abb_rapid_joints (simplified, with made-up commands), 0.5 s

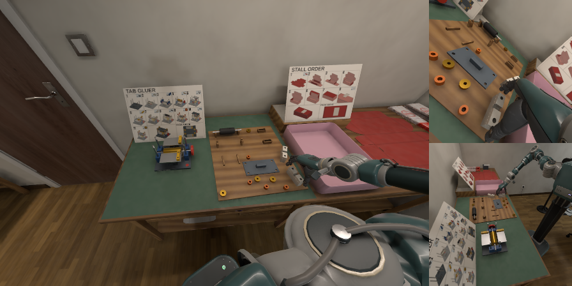R joints 68 126 -111 115 78 -12 9, 225 -536 56, 0 0 -100, 97 -24 0, 94, tips 15 -8 124, 23 102 125, 6 101 125, -10 40 66, -21 39 59. Torso joints 700. Base. Head -30 47. Camera 118 -46 621, 59 -34 -73, -50 -86 0
MoveAbsJ [67.6,125.6,-110.9,114.8,77.9,-11.9,9.1], v10, fine, tool0;
g_MoveTo 94.4;
Set_thumb [14.6,-8.0,124.2];
Set_index [23.4,101.6,125.3];
Set_middle [6.5,101.3,125.3];
Set_ring [-9.7,40.2,65.7];
Set_little [-21.4,39.0,59.5];
Set_torso [699.9];
Set_base [0.0,0.0,0.0];
Set_head [-30.2,47.0];

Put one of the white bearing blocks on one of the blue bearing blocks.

MoveAbsJ [69.6,124.7,-113.4,113.9,74.6,-11.6,11.4], v30, fine, tool0;
g_MoveTo 94.5;
Set_thumb [14.6,-8.2,124.6];
Set_index [23.4,101.5,125.3];
Set_middle [6.4,101.3,125.2];
Set_ring [-9.7,40.4,65.3];
Set_little [-21.2,39.1,59.6];
